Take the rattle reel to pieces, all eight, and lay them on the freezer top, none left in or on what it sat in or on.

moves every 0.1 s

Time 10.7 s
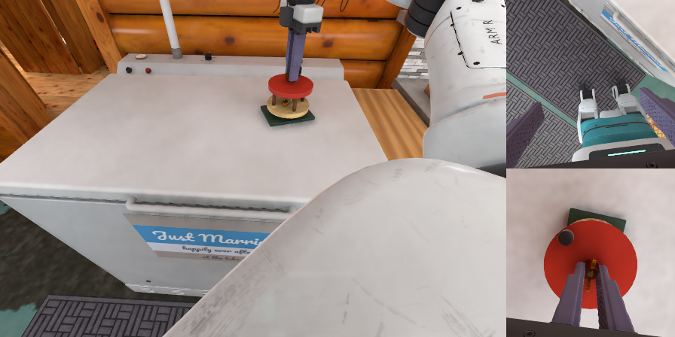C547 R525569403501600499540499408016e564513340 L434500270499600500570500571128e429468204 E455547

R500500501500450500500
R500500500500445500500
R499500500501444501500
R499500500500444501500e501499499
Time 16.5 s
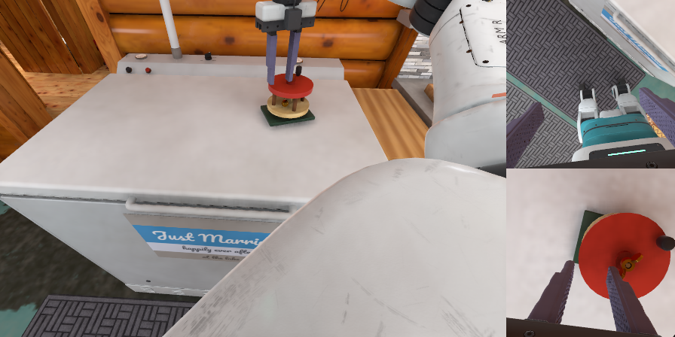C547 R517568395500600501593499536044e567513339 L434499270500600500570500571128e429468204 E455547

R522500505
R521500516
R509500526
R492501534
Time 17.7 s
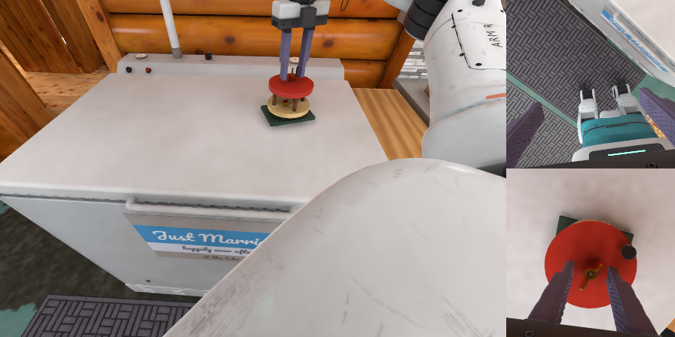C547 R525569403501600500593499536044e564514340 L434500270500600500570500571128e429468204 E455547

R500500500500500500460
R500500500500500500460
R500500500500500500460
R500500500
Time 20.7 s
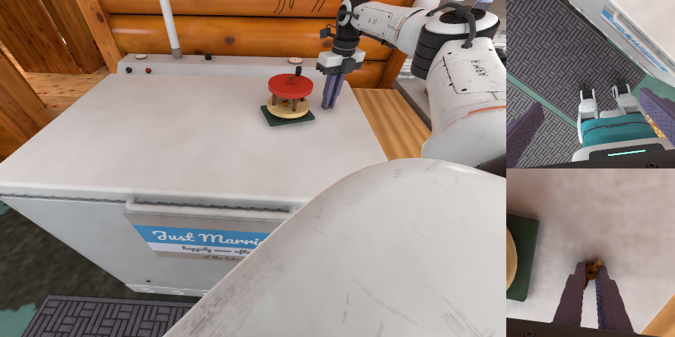C547 R561599414501600501593499536015e574529341 L434500270499600500570500571128e429468204 E455547

R500502500500500500531
hold
hold
hold
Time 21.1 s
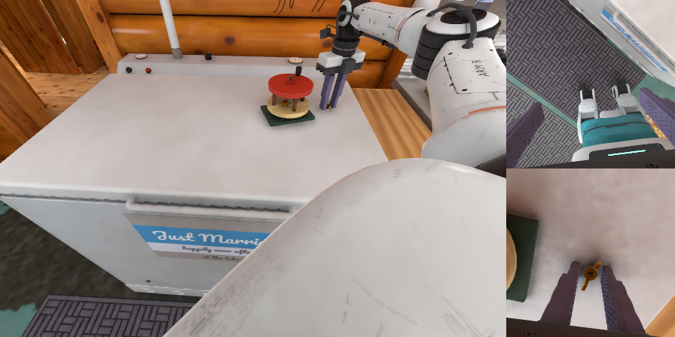C547 R561599414500600501593499536040e574529340 L434500270499600500570500571128e429468204 E455547

hold
hold
R499496500
R499487500
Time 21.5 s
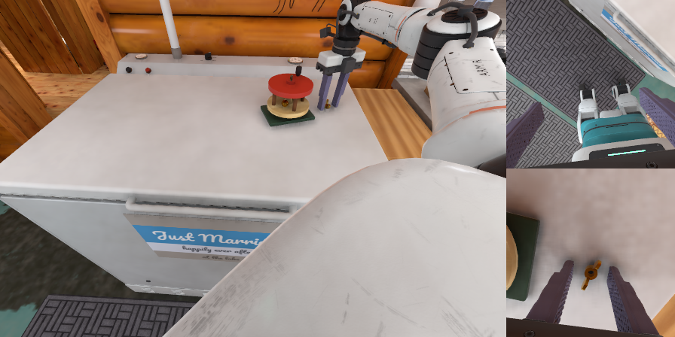C547 R561598414501600501593499536046e574529340 L434500270499600500570500571128e429468204 E455547

R498472500
R496456499
R489448497
R482448494
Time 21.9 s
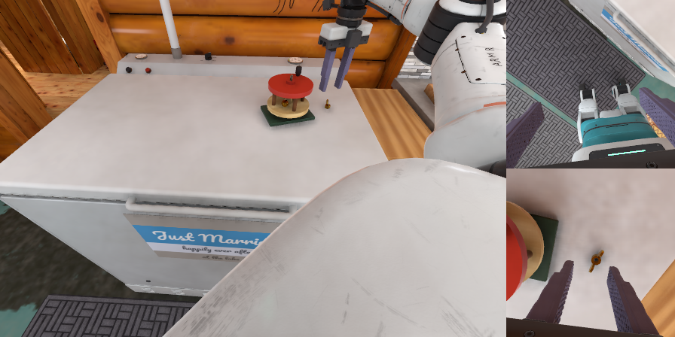C547 R558579413500600501593500536046e572523340 L434500270499600500570500571128e429468204 E455547

R473453491
R463460490e484478501
R456469488
R451477486
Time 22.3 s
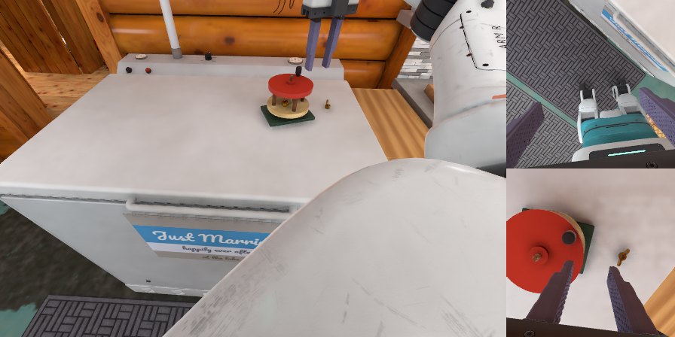C547 R541563409501600501593499536046e567515340 L434500270499600500570500571128e429468204 E455547

R451489485
R455502487
R469508490
R486505495
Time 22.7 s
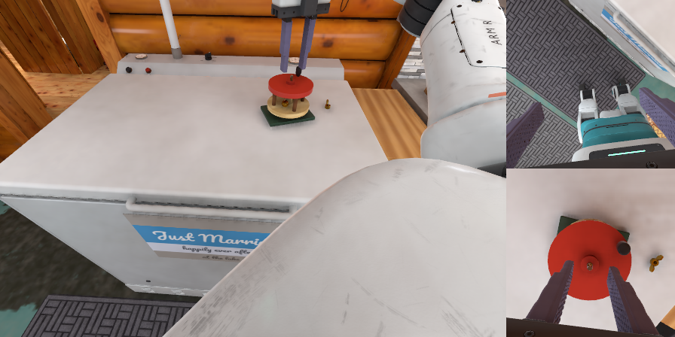C547 R525563403501600501593499536046e562513341 L434500270499600500570500571128e429468204 E455547

R497501499
hold
hold
R502512500
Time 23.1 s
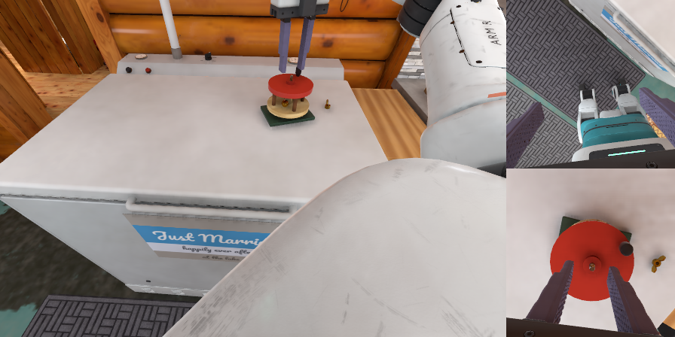C547 R524563403501600501593499536046e562513341 L434500270499600500570500571128e429468204 E455547

R503523500
R503523500
R501515500
R500508500
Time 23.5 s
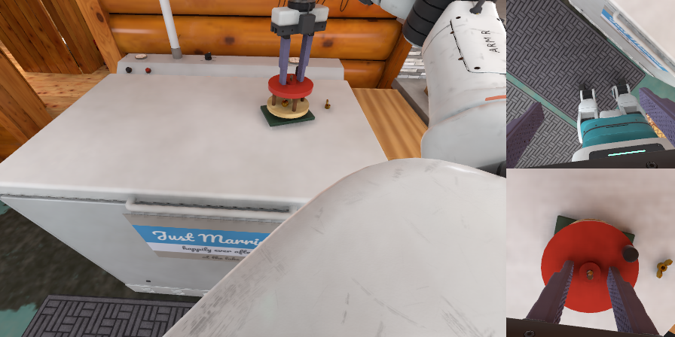C547 R525572403501600501593499536046e565517341 L434500270499600500570500571128e429468204 E455547

hold
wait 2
R500499500500500500460
R500499500500500500460
R499500500500500500460
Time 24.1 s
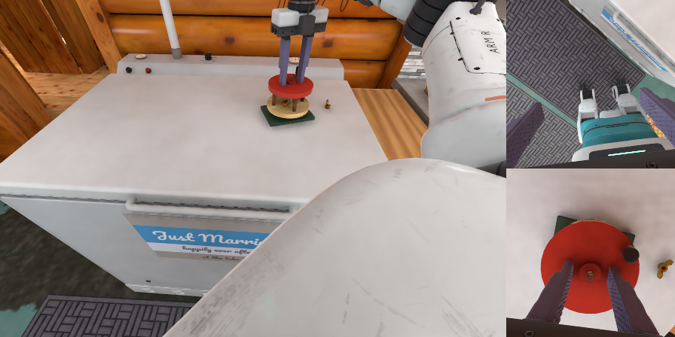C547 R525572403501600501593499536046e565517341 L434500270499600500570500571128e429468204 E455547

hold
R500500500500500500464
hold
R500496501
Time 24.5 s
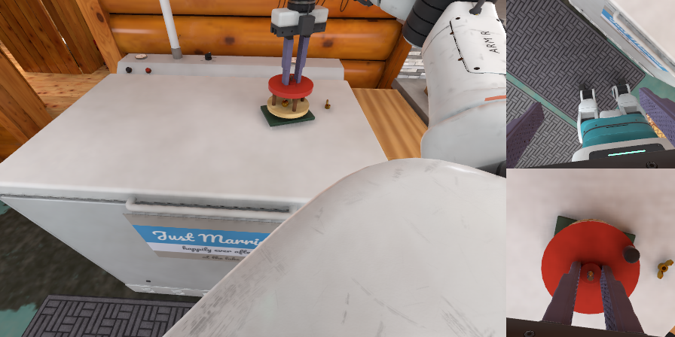C547 R525572403501600501593499536027e565517341 L434500270499600500570500571128e429468204 E455547

R500489501
R499479501
R499471501
R499474501
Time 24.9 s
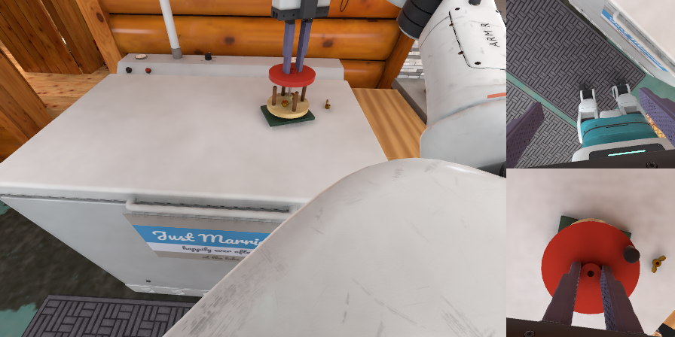C547 R525563404500600500593500536027e562514341 L434500270499600500570500571128e429468204 E455547

R499487501
hold
R500499500
hold
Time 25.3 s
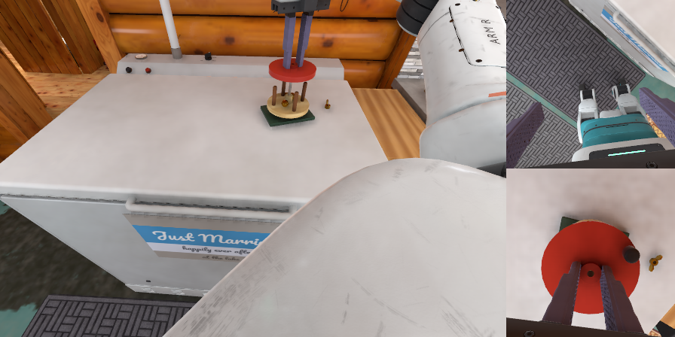C547 R525561404501600501593499536027e561513341 L434500270499600500570500571128e429468204 E455547

hold
R495490486
R489482471
R485489458e524497492
